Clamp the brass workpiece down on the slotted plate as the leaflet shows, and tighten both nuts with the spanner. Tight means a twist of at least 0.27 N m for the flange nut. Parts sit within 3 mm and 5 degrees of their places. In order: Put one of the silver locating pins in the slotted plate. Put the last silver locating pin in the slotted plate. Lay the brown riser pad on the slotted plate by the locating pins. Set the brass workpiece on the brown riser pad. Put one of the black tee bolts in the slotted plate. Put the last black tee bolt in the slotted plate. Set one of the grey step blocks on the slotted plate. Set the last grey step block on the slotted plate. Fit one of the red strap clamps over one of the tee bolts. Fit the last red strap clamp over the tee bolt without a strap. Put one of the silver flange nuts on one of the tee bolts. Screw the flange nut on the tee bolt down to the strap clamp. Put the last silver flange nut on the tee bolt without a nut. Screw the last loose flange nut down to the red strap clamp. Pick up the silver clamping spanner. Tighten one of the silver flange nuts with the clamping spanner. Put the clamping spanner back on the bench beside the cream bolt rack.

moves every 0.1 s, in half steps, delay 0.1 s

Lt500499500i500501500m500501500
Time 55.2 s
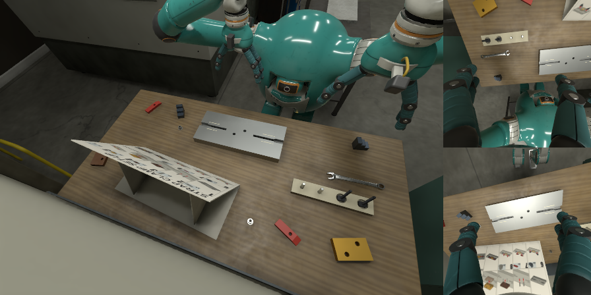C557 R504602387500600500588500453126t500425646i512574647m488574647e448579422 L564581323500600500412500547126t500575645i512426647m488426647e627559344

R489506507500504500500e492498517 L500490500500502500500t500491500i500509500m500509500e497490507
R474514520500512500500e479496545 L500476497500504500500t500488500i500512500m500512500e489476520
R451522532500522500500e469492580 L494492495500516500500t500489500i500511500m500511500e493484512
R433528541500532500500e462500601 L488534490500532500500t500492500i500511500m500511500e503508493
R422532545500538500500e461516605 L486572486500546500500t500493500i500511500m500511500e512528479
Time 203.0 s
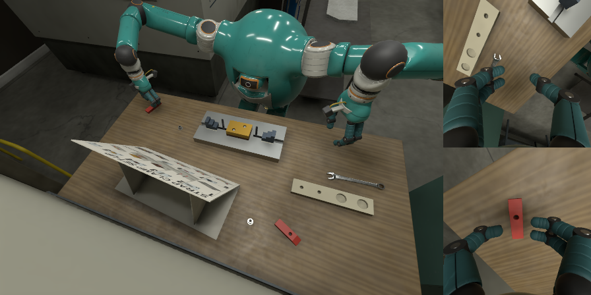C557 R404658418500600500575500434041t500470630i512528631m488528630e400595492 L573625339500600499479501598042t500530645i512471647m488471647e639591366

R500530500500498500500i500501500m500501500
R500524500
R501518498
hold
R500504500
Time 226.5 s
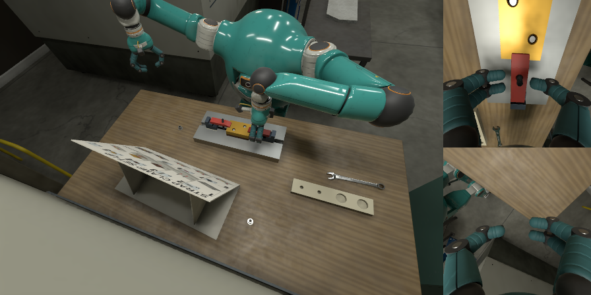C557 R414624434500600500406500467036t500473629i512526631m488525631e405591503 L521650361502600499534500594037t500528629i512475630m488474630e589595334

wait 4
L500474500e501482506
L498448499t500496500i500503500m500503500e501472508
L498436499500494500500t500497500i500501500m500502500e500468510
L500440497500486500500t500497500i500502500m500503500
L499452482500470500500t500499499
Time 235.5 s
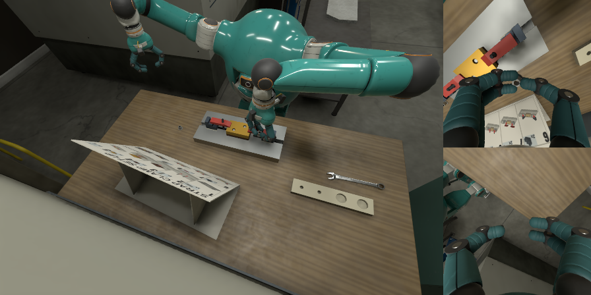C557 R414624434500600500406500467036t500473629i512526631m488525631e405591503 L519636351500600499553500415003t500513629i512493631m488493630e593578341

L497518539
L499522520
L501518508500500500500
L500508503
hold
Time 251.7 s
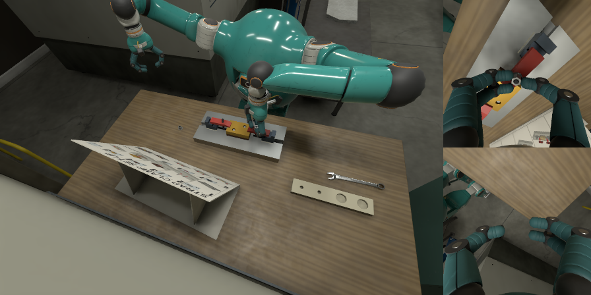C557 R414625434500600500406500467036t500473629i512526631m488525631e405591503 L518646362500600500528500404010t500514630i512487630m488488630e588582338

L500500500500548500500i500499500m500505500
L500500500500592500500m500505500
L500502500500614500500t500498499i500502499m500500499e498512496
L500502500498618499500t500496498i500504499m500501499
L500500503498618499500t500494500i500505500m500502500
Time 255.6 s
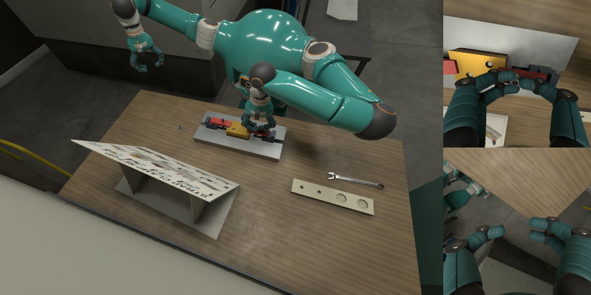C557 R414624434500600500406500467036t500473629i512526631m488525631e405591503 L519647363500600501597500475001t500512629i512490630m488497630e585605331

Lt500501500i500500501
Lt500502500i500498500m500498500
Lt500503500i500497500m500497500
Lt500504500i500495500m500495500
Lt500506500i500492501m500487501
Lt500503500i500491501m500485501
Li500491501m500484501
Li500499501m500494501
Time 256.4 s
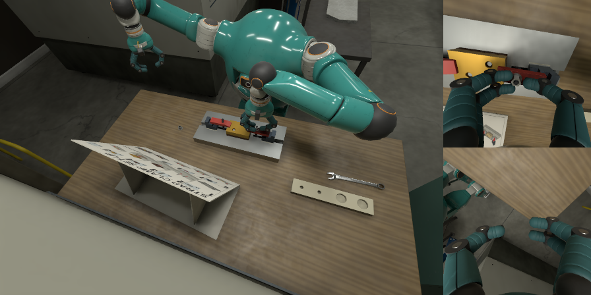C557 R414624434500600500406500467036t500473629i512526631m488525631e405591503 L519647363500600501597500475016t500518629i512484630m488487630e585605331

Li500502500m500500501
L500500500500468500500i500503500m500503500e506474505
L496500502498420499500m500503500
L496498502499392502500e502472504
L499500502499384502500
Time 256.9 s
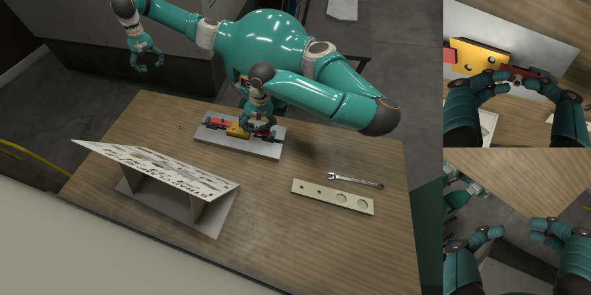C557 R414624434500600500406500467036t500473629i512526631m488525631e405591503 L519647363500600500600500502018t500518629i512483630m488483631e585601332

L501500498500382500500e508476506
L500500500502382501500
L498498499502382501500
L497498500500384500500
L497500500500382500500e502482504
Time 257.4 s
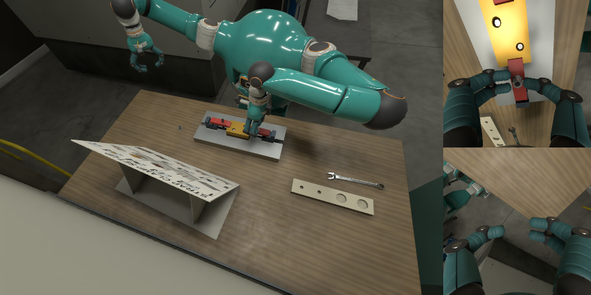C557 R414624434500600500406500467036t500473629i512526631m488525631e405591503 L518646363500600500545500590018t500518629i512483630m488484631e587596333

L499502502500382500500
L500500500500384500500
L500500500500384500500
L500500497500382500500
L501500498500382500500
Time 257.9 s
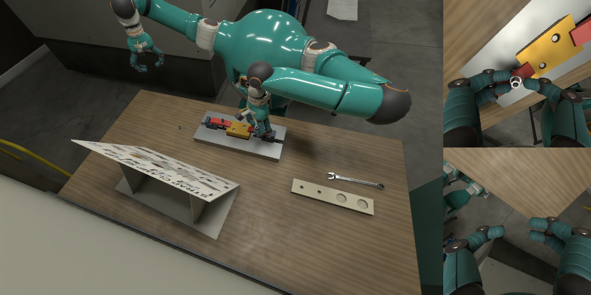C557 R414624434500600500406500467036t500473629i512526631m488525631e405591503 L518646363500600500442500581018t500518629i512483630m488484631e587592334

L500500500499382502500
L500500500499382502500e505480507
L500502500500382500500
L500500500502384501500
L500500500502384501500e502486507
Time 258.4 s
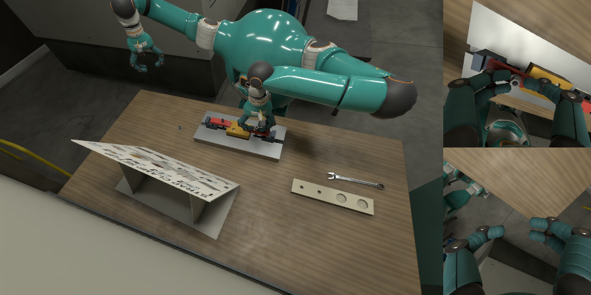C557 R414624434500600500406500467036t500473629i512526631m488525631e405591503 L518647363500600499401500485018t500518629i512483630m488484631e588588336

L500498500500382500500
L500498500500382500500
L501500498500382500500e504480508
L501500498500382500500
L500500500500384500500m500501500
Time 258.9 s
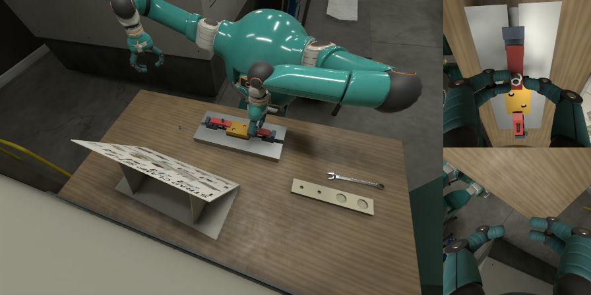C557 R414624434500600500406500467036t500473629i512526631m488525631e405591503 L518647363500600500468500405018t500518629i512483630m488484631e588584337

L500500500502414501500t500496500i500505500m500505500
L500500500502460501500
L502500501500490500500t500496500i500505500m500505500
Lt500497500i500505500m500505500
L500500500t500502500i500505500m500505500
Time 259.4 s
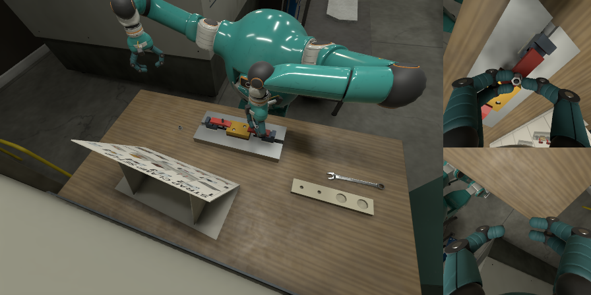C557 R414624434500600500406500467036t500473629i512526631m488525631e405591503 L518647363500600500528500404010t500514629i512487630m488488631e589582338

Lt500502500i500499500m500505500
L500500500500530500500t500500499i500501500m500502500
L500502500500578500500t500497499i500501499m500500499e500506497
L498502499500608500500t500495498i500504498m500501498
L498502499500616500500t500494498i500505498m500503498
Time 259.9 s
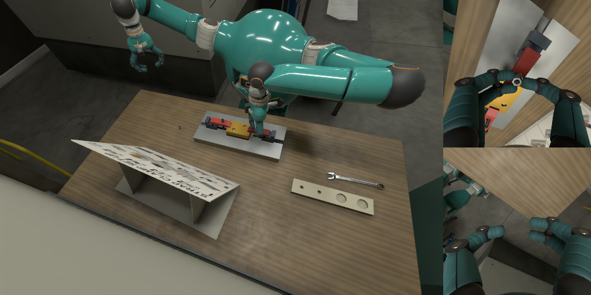C557 R414624434500600500406500467036t500473629i512526631m488525631e405591503 L518647363500600500502500400007t500515629i512489631m488493631e589583338

L500502497498616499500e498516493
L500500497498618499500i500506497
L500500500500618500500i500506498
L500502500500618500500e499514494
L497502500500618500500
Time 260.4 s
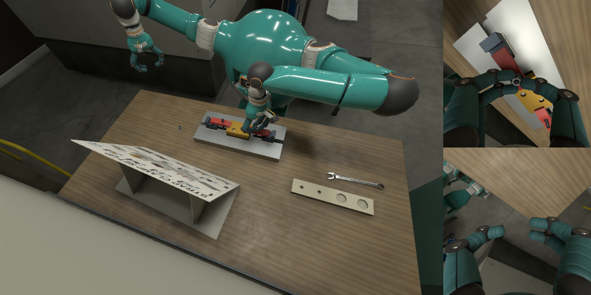C557 R414625434500600500406500467036t500473629i512526631m488525631e405591503 L518647363500600500412500452004t500512629i512488631m488495629e588588336

L497502500500618500500
L497502500500616500500e499514494
L497502500499616502500
L496500499500618500500
L496500499500618500500e494516495
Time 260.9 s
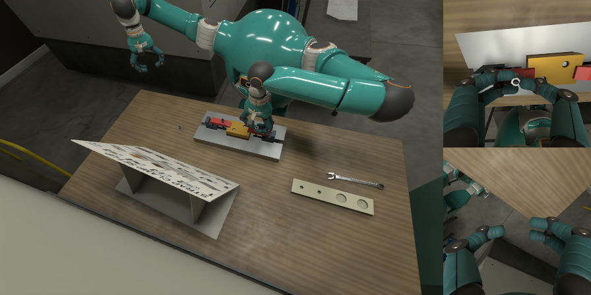C557 R414624434500600500406500467036t500473629i512526631m488525631e405591503 L518647363500600499416500555003t500512629i512488631m488495629e587591335

L496502499500618500500
L497502497500618500500t500496498i500506497m500502499e498514496
L496500499500618500500i500506497
L496500499500618500500
L496500499500618500500i500505498e497518495
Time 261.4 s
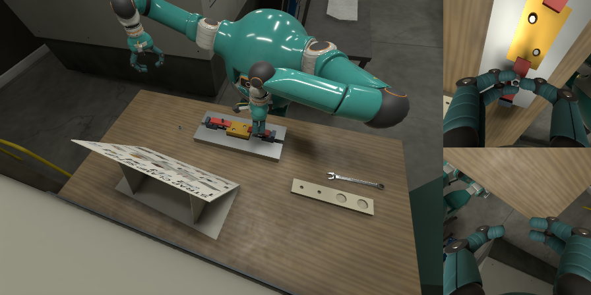C557 R414624434500600500406500467036t500473629i512526631m488525631e405591503 L519647363500600499510501599001t500511628i512491631m488496629e587596333

L496500499500616500500m500501500
L496502499500616500500e493514497
L496502499500618500500
L496502499498618499500
L496502499498618499500e490514497
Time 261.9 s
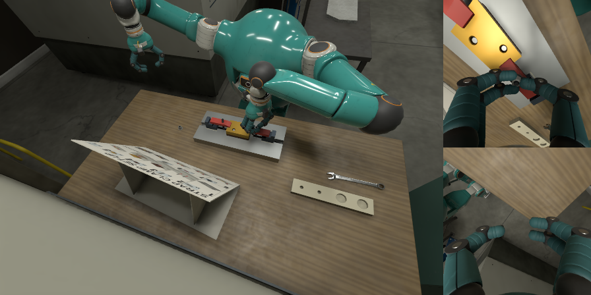C557 R414624434500600500406500467036t500473629i512526631m488525631e405591503 L519647363499600500593501537001t500512629i512491631m488496629e586601332

L496502499501588498500
L496502499500540500500
hold
hold
L498500499500500500500
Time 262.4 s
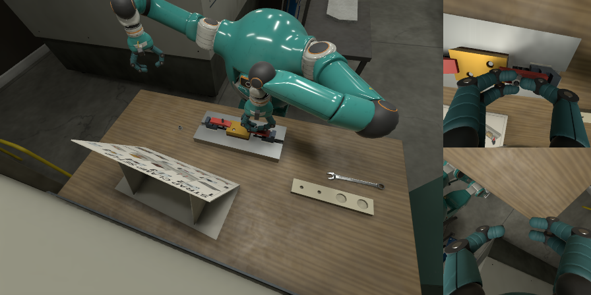C557 R414624434500600500406500467036t500473629i512526631m488525631e405591503 L519647363499600500597501476001t500512629i512492631m488496629e585603332

hold
hold
hold
L500500500500500500500
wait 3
Li500504498
Lt500498499i500502499
Lt500501500i500499500m500499500
Lt500502500i500498500m500498500
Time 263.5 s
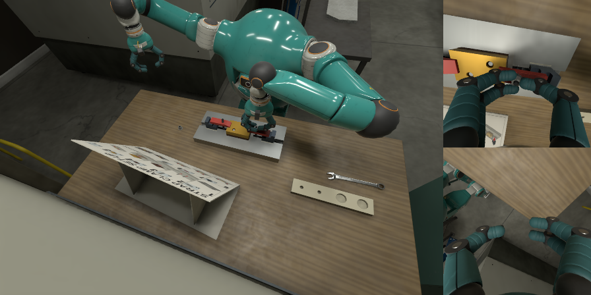C557 R414624434500600500406500467036t500473629i512526631m488525631e405591503 L519647363499600500597501476002t500512629i512491631m488496629e586603332

Lt500503500i500497500m500497500
Lt500504500i500496500m500495500
Lt500506500i500493500m500489501
Lt500503500m500489501
Lt500501500i500497500m500493501
hold
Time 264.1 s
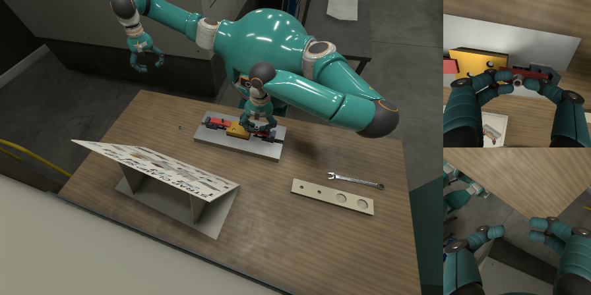C557 R414624434500600500406500467036t500473629i512526631m488525631e405591503 L519647363499600500597501476017t500519629i512484631m488486630e586603332

L500500500500498500500
L497500500498466499500
L497502500498422499500
L497500500500394500500
L499500502502384501500e505480504
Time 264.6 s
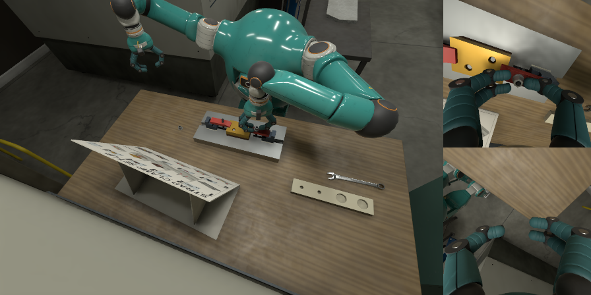C557 R414624434500600500406500467036t500473629i512526631m488525631e405591503 L518647363500600499600500503018t500518629i512483631m488484630e585602332

L499500502502382501500
L499500502500384500500
L499500502500384500500e502482504
L500500500502382501500
L500500500502382501500
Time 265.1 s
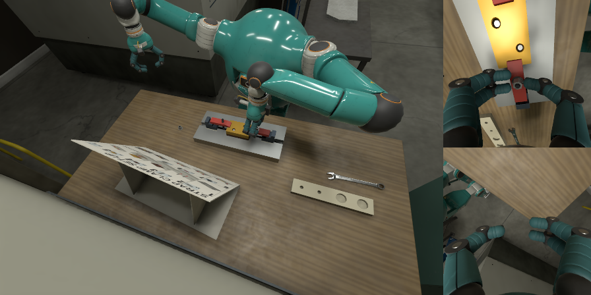C557 R414625434500600500406500467036t500473629i512526631m488525631e405591503 L518647363500600500545500590018t500518629i512483631m488484630e586597333

L500500500500382500500e503480505
L500500497500382500500
L500498500500382500500
L500500500500384500500e503482505
L501500498500384500500
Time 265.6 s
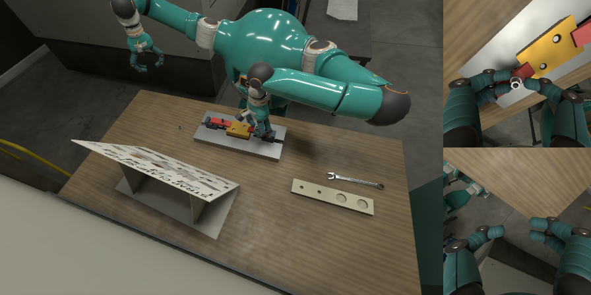C557 R414625434500600500406500467036t500473629i512526631m488525631e405591503 L518647363500600500441500580018t500518629i512483631m488484630e587593334

L498500499500382500500
L498500499500382500500
L498500499500382500500e502480507
L500498500500382500500
L503498500500384500500
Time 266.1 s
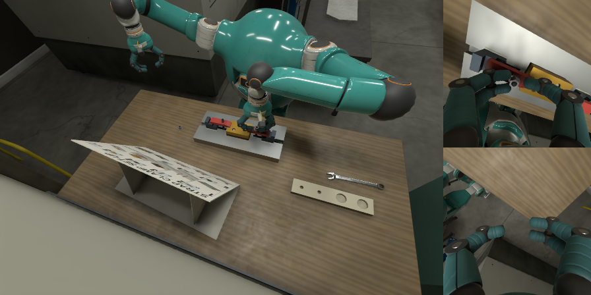C557 R414625434500600500406500467036t500473629i512526631m488525631e405591503 L518647363500600500401500485018t500518629i512483631m488484630e587589335

L501500498500384500500
L501502498500382500500e505482507
L500500500500382500500
L500500500500382500500
L500500500500384500500t500499501i500501500e501486506
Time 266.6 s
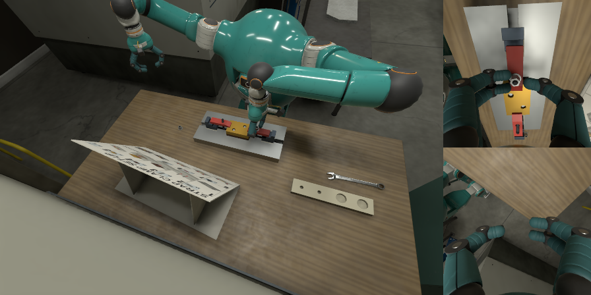C557 R414624434500600500406500467036t500473629i512526631m488525631e405591503 L518647362500600500468500405018t500518629i512483631m488484630e588584337

L500500500500414500500t500495501i500505500m500504501
L499500502499460502500t500495500
Lt500495500i500505500m500505500
L500500500t500501500i500501500m500506500
L500500500500500500500i500501499m500505500
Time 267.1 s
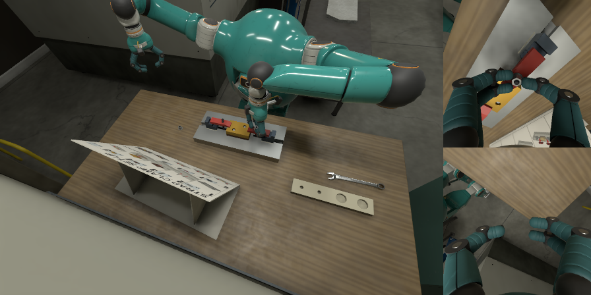C557 R414625434500600500406500467036t500473629i512526631m488525631e405591503 L518647363500600499528499404011t500514630i512486632m488487631e588582338

Lt500501499m500505500
L500500500500530500500m500505499
L500500500500578500500t500497499i500503499m500501499e500508497
L500500500501608498500t500496498i500504498m500501498
L500500500500616500500t500496498
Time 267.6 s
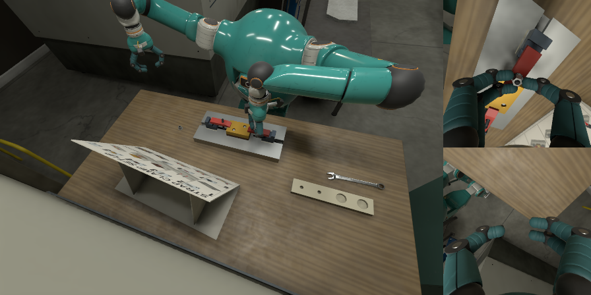C557 R414625434500600500406500467036t500473629i512526631m488525631e405591503 L518647363500600499502499400008t500515630i512487631m488494630e588583338

L500500500500616500500t500496498i500505497m500501499e499514494
L500500500500618500500t500495498i500506497
L500500500500618500500i500507497
L500500500498618499500m500501499e497512495
L498500499497618500500
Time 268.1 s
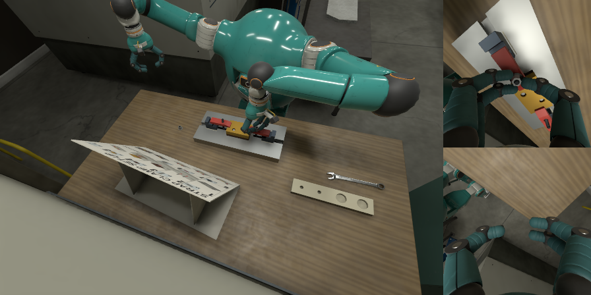C557 R414624434500600500406500467036t500473629i512526631m488525631e405591503 L518647363500600500413500451007t500514630i512486632m488494629e588588336

L498500499500616500500i500508496
L498500499500616500500t500496498i500509496m500502500e499516494
L498500499500618500500
L497500500500618500500i500510495e499514494
L496500499500618500500
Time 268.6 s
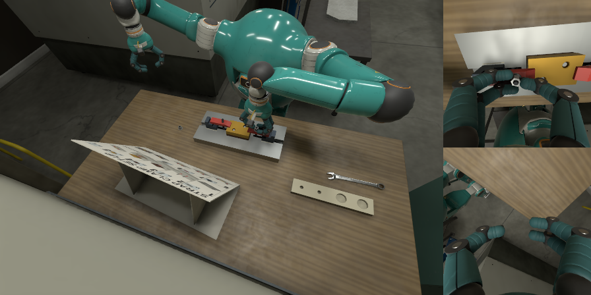C557 R414624434500600500406500467036t500473629i512526631m488525631e405591503 L518647363500600499416500555005t500513629i512486632m488496629e587592334

L496500499500618500500
L496500502500616500500e495512496
L494500501500616500500
L496500499500618500500
L494500498500618500500e497518495
